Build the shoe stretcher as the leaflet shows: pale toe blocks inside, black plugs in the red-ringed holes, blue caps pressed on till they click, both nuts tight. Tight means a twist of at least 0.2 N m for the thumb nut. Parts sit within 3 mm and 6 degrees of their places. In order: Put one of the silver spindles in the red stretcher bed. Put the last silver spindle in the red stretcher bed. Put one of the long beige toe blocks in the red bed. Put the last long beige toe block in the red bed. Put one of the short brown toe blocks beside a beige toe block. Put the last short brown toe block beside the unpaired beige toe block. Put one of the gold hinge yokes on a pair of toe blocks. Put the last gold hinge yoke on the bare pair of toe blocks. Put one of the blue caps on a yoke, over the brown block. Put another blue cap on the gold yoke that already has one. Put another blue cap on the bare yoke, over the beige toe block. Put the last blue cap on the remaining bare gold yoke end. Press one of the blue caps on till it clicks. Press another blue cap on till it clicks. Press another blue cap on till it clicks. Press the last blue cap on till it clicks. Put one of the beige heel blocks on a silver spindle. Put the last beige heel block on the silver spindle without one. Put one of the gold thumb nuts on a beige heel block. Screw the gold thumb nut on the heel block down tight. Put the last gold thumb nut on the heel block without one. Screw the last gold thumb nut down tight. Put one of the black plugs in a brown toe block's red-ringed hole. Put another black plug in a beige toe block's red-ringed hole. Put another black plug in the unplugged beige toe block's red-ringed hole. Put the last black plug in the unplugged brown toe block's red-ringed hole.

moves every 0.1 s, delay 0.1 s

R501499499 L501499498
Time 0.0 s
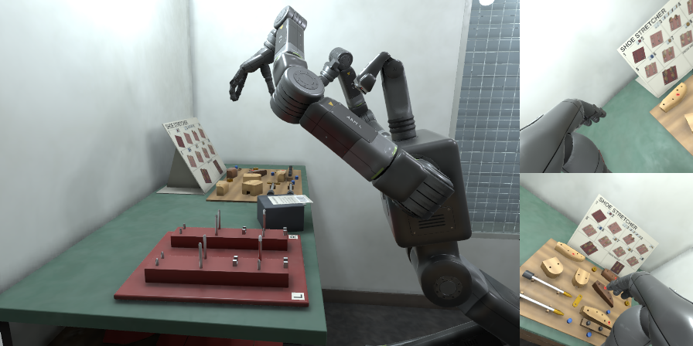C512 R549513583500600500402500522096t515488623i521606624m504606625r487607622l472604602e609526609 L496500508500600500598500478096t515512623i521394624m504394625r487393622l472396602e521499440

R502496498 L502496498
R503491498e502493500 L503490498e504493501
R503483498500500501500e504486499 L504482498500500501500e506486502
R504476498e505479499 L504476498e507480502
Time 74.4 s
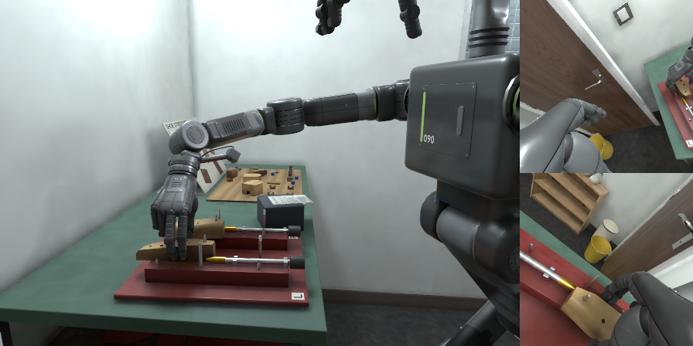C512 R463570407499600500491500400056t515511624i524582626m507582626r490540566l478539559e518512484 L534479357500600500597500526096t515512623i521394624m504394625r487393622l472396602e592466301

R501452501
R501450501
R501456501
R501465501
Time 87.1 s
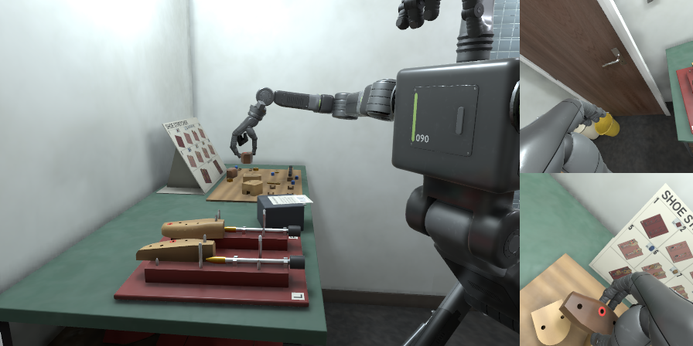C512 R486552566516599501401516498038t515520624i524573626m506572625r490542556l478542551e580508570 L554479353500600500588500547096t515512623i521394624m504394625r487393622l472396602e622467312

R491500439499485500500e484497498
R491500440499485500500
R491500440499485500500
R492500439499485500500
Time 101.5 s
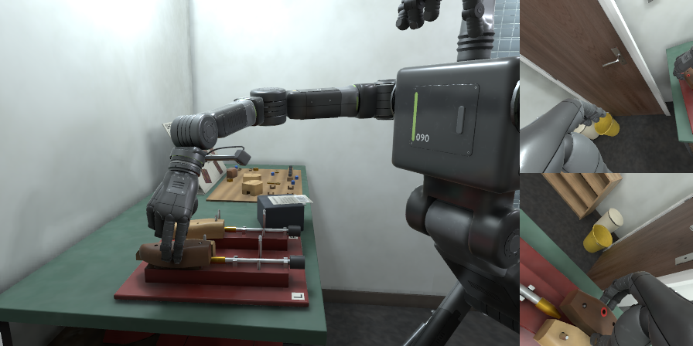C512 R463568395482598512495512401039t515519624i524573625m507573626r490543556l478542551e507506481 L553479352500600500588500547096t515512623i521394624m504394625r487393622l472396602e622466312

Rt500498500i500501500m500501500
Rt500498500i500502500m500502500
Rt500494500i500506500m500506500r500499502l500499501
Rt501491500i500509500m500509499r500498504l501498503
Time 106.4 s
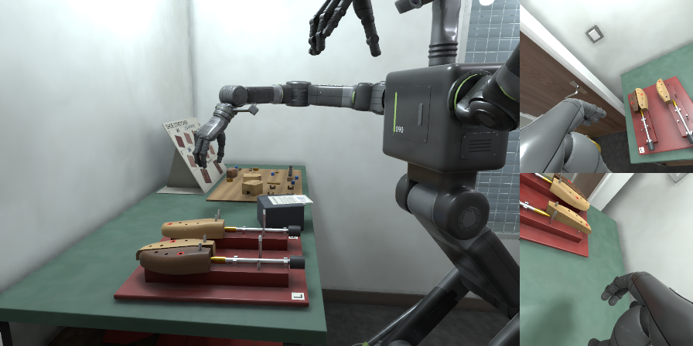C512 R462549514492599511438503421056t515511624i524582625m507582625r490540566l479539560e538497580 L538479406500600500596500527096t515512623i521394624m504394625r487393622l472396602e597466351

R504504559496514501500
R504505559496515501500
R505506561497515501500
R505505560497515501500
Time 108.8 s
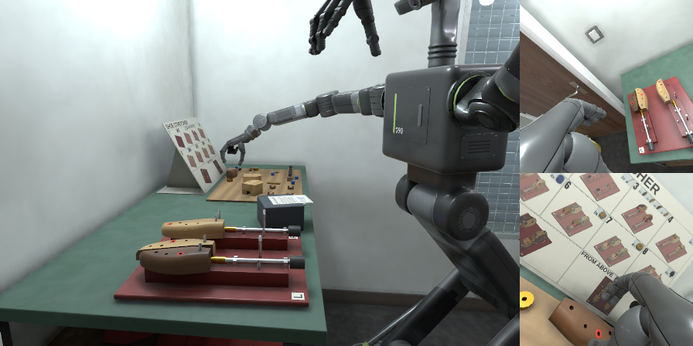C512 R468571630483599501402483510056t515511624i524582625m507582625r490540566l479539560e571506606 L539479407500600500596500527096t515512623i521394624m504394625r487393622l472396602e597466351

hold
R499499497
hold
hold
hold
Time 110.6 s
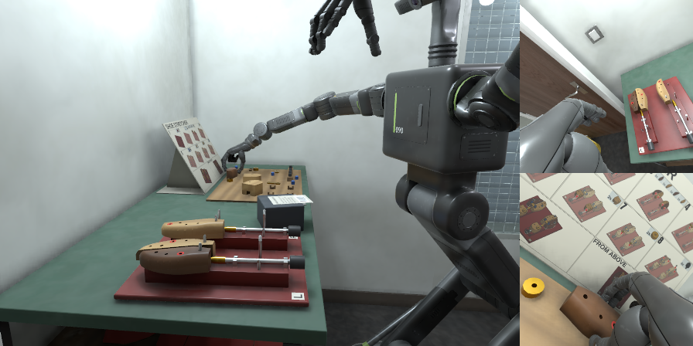C512 R469581629482598502402482509046t515516624i524577625m506577625r490540566l479539560e569508605 L539479407500600500596500527096t515512623i521394624m504394625r487393622l472396602e597466351

Rt500504500i500495500m500495500
Rt500505499i499497499m500497499
Rt501520496i499491498m500491497r500500498l500500498
Rt503534490i498484496m499485494r500500497
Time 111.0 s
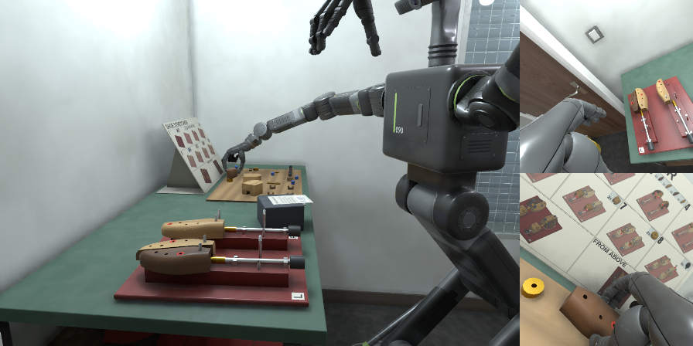C512 R469580629482598502402482509042t515517624i524574625m506574625r490540566l479539560e569508605 L539479407500600500596500527096t515512623i521394624m504394625r487393622l472396602e597466351

Rt504538488i498482496m499483494l501500497
Rt504538487i498481495m499482494r500500497
R500497499i498480495r500500497l501501498
R500495499m500482494l500500498
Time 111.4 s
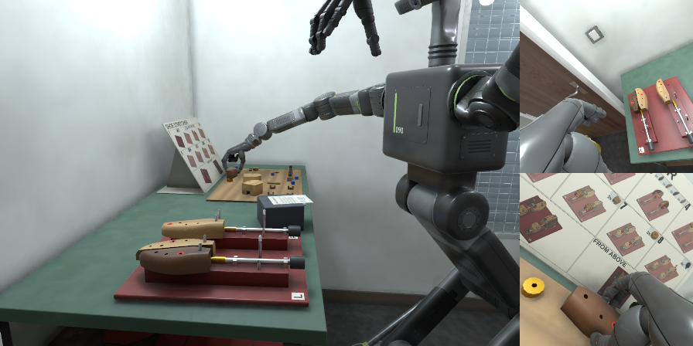C512 R469580629482598502402482509039t515519624i523573625m506573625r490540563l479539556e569508605 L539479407500600500596500527096t515512623i521394624m504394625r487393622l472396602e597466351

R500492499r500500497l500500498
R501483499
R501471499t503538487r500501497l500501498
R500457497
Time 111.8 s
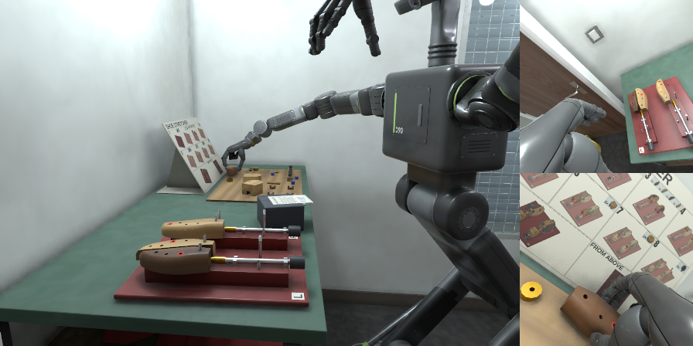C512 R469576629482598502402482509038t515519624i523573625m506573625r490540560l479540554e570507606 L539479407500600500596500527096t515512623i521394624m504394625r487393622l472396602e597466351

R500446495500499500500
R500445484500496500500r500501498l500501498
R500454469500492499500
R498468453499489499500
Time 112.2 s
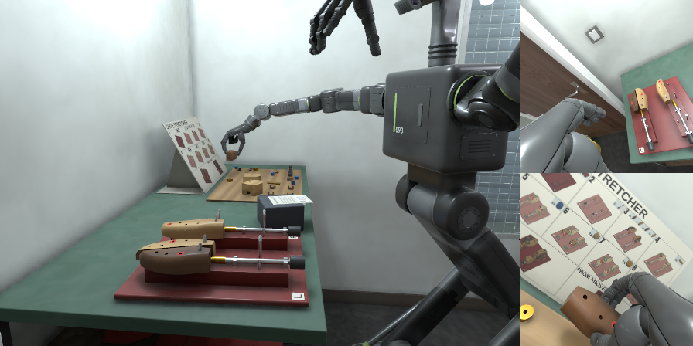C512 R469557625482598501402482506038t515519624i523573625m506573625r490541557l478541552e575503608 L539479407500600500596500527096t515512623i521394624m504394625r487393622l472396602e597466351

R498482445499486499500r499501499
R498493441499485500500
R499497440500485500500
R499499439500485500500
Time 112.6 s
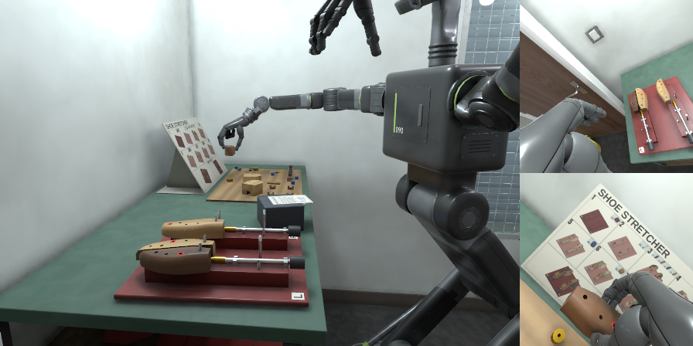C512 R468551604483598498402483488038t515519624i523573625m506573625r490542556l478542551e577502609 L539479407500600500596500527096t515512623i521394624m504394625r487393622l472396602e597466351

R499499438499484499500
R498499439499484499500e486498496
R498499439499484499500e484497494
R498498440500485500500e482497493
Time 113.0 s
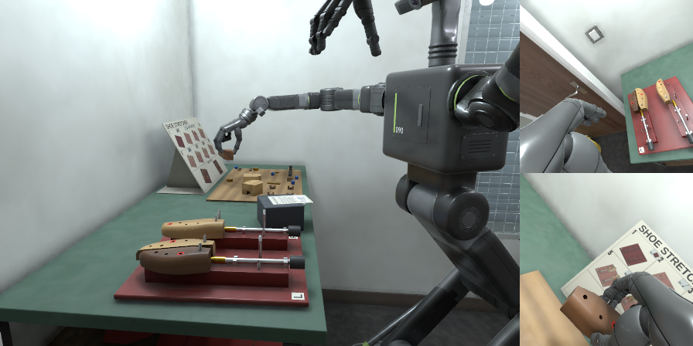C512 R468551580485599494407483467038t515519624i523573625m506573625r489542556l478542551e574502607 L539479407500600500596500527096t515512623i521394624m504394625r487393622l472396602e597466351

R499499440500485500500e479499491
R499498439500485500500e479499490
R499499440499485499500e474499487
R499499440499484499500
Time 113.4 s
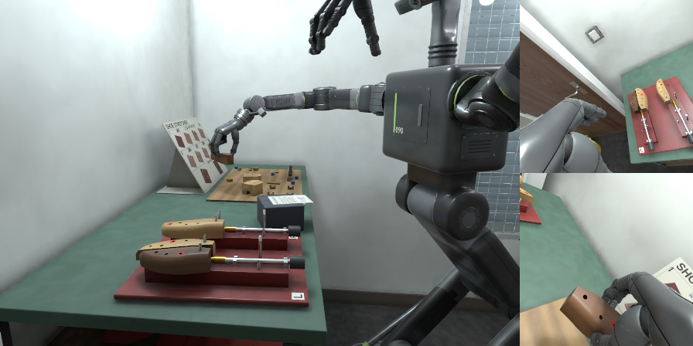C512 R467551556487599491416484449038t515519624i523573625m506573625r489542556l478542551e566501604 L539479407500600500596500527096t515512623i521394624m504394625r487393622l472396602e596466351

R499499440500484499500
R499498438500485500500
R498499439500485500500
R499499440500485500500e470499476
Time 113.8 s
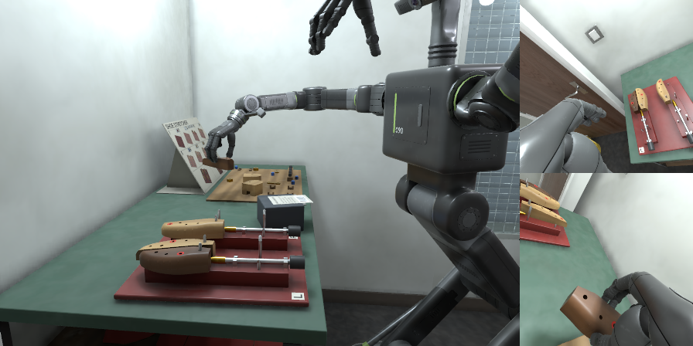C512 R467551532490599488428485432038t515519624i523573625m506573625r489542556l478542551e555501597 L539479406500600500596500527096t515512623i521394624m504394625r487393622l472396602e596466351

R499499440500485500500e467498471
R499498440500485500500e468500469
R499499439500484499500e467503464
R499499440500485500500e470504463
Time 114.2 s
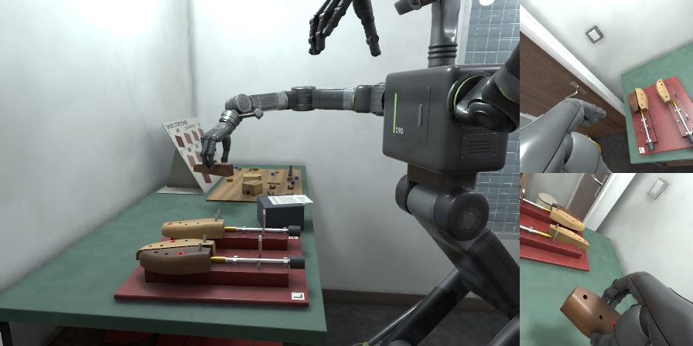C512 R466552508493599487444485418038t515519624i523572625m506573625r489542556l478542551e542501586 L539479406500600500596500527096t515512623i521394624m504394625r487393622l472396602e596466351

R499498440499485500500e472504460
R499499441499485500500e473505457
R499499441500485500500
R499498440500485500500
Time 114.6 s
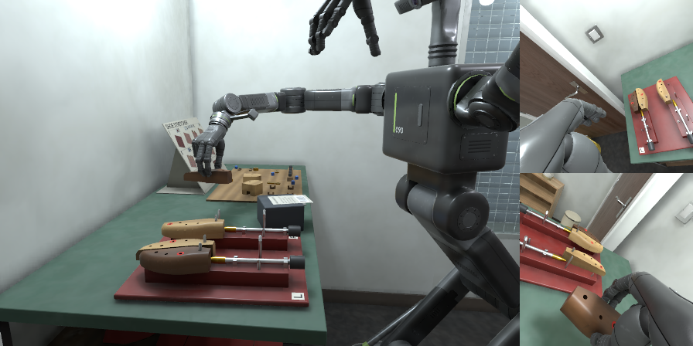C512 R466552484497599486462486409038t515519624i523572625m506573625r489542556l478542551e531503570 L538479406500600500596500527096t515512623i521394624m504394625r487393622l472396602e597466351

R499498440500485500500
R500499440500485500500
R499501441500485500500e487505434
R500505449500487500500e492504438
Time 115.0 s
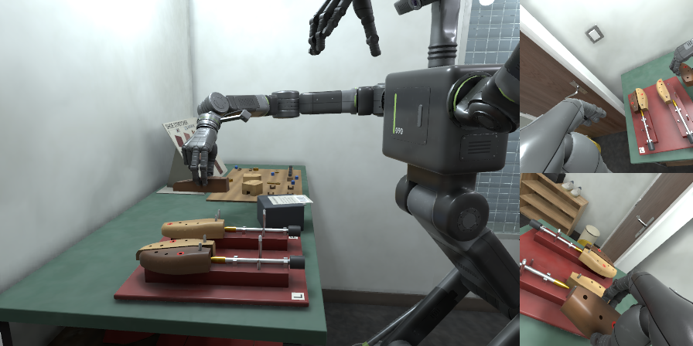C512 R465552460501599486482486403038t515519624i523572625m506573625r489542556l478542551e523506548 L538479406500600500596500527096t515512623i521394624m504394625r487393622l472396602e596466351

R500511463500490500500
R501511479
R501505493500498501500
hold
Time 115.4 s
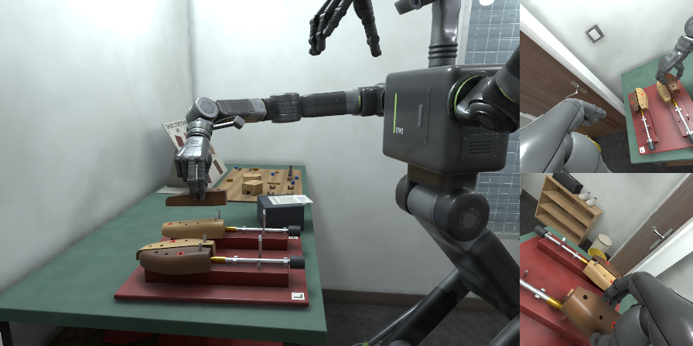C512 R465556447503599486493487401038t515519624i523572625m506573625r489542556l478542551e521508528 L538479406500600500596500527096t515512623i521394624m504394625r487393622l472396602e597466351

hold
hold
hold
hold
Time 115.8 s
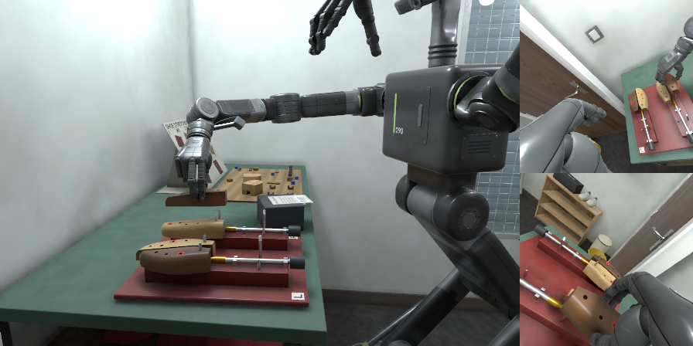C512 R465556447502599486494487401038t515519624i523572625m506573625r489542556l478542551e521509528 L539479406500600500596500527096t515512623i521394624m504394625r487393622l472396602e597466351

hold
R500499503
hold
R501499502
hold
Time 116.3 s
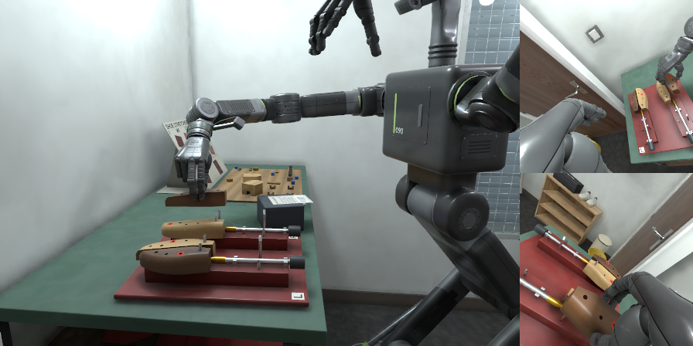C512 R465556447502599487494487401038t515519624i523572625m506573625r489542556l478542551e521509528 L539479406500600500596500527096t515512623i521394624m504394625r487393622l472396602e597466351

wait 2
R501500501
R501501501499501500500
R501503501
R501504502
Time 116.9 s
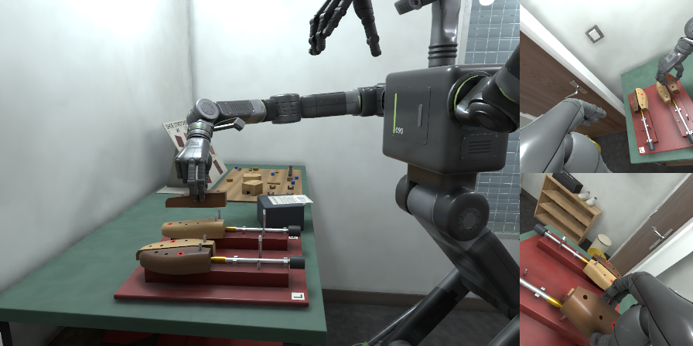C512 R465557447502599486493486401038t515519624i523572625m506573625r489542556l478542551e521509528 L539479406500600500596500527096t515512623i521394624m504394625r487393622l472396602e597466351

R501503501
R501502501
R501501501
R501502501
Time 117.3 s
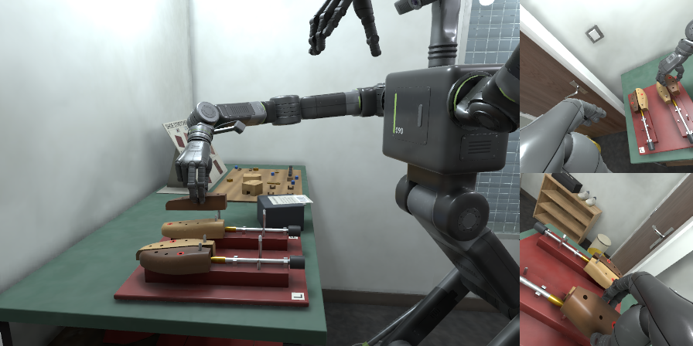C512 R465559447502599486493486401038t515519624i523572625m506573625r489542556l478542551e521510528 L539479406500600500596500527096t515512623i521394624m504394625r487393622l472396602e597466351

R501501501
R501502501
R501503501
R501504501
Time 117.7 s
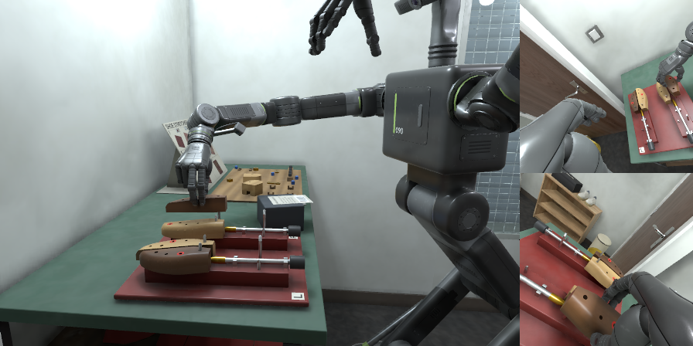C512 R465560447502599486493486401038t515519624i523572625m506573625r489542556l478542551e521511528 L539479406500600500596500527096t515512623i521394624m504394625r487393622l472396602e597466351

R501505501
R501505501
R501505501
R501504501
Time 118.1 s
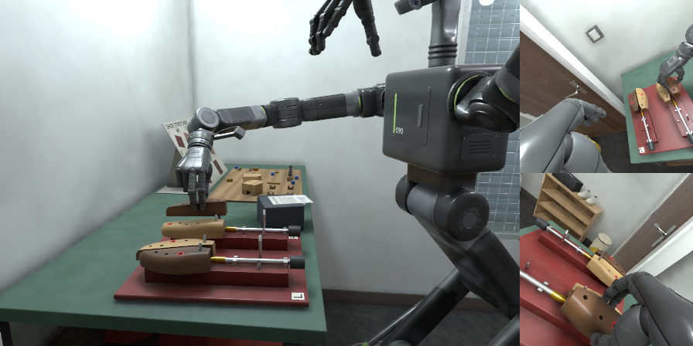C512 R465562447502599486493486401038t515519624i523572625m506573625r489542556l478542551e521512528 L539479406500600500596500527096t515512623i521394624m504394625r487393622l472396602e597466351

R501504501
R502505501
R502505501
R501505501
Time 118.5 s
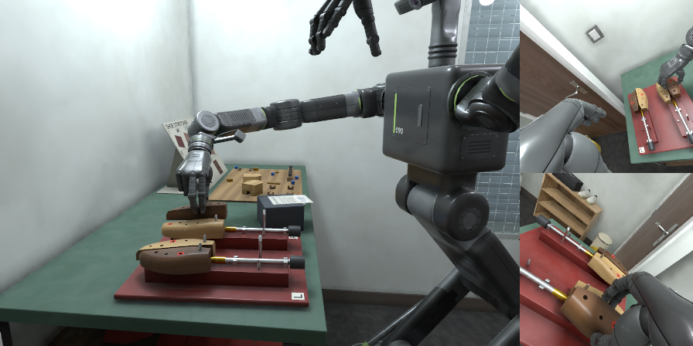C512 R466565447502599486493486401038t514519624i523572625m506573625r489542556l478542551e522514528 L539479406500600500596500527096t515512623i521394624m504394625r487393622l472396602e597466351

R501505501
R501505501
R501503501t505538486i499482495r500501500
R501502501
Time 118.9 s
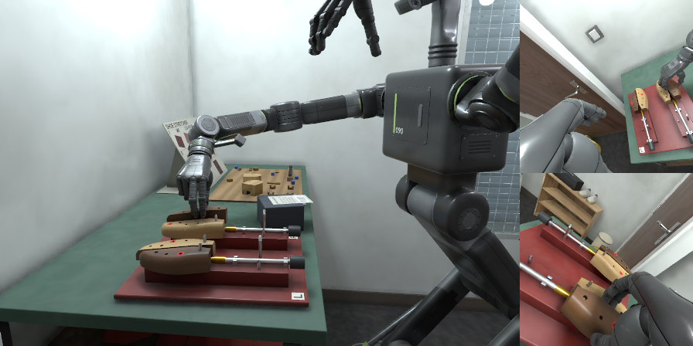C512 R466567447502599486493486401038t514519624i523572625m506573625r489542556l478542551e522515527 L539479406500600500596500527096t515512623i521394624m504394625r487393622l472396602e597466351

R501501501
R501502501
R501505501
R501507501
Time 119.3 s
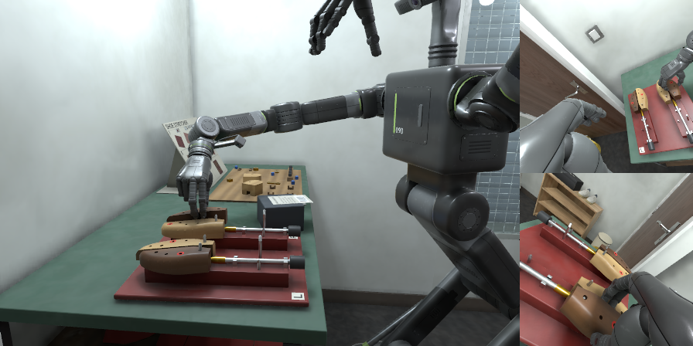C512 R465568447502599485493485401038t515519624i524572625m507573625r490543556l478542551e522516527 L539479406500600500596500527096t515512623i521394624m504394625r487393622l472396602e597466351

R501499501
hold
hold
hold
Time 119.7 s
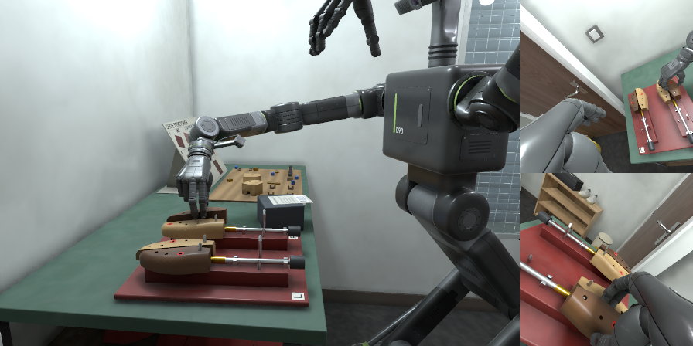C512 R465568447502599485493486401038t515519624i524572625m507573625r490543556l478542551e522516527 L538479406500600500596500527096t515512623i521394624m504394625r487393622l472396602e596466351

hold
hold
R501498501
R502497502501501500500
R502496502501502501500
